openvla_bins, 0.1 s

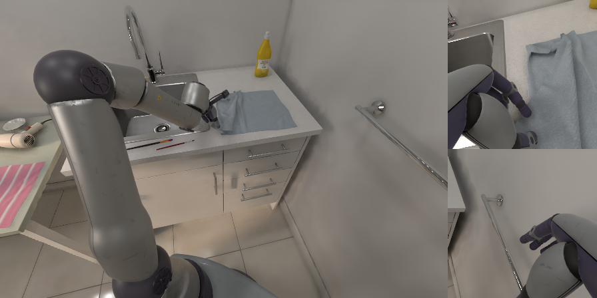R 409 0 289, 0 66 75, 62 -59 52, 106, tips 16 -12 136, 28 115 137, 5 116 138, -18 116 134. L -34 -112 784, 37 56 74, 39 64 -67, 3, tips 17 -31 136, 24 -68 137, 6 -34 92, -11 -29 82. Head 27 49. Camera 1442, 0 -66 -75

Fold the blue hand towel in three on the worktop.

128 128 128 128 128 128 255 128 128 128 128 128 128 128 128 128 128 128 128 128 129 129 128 128 128 12 128 128 128 128 127 128 128 128 128 128 128 128 128 128
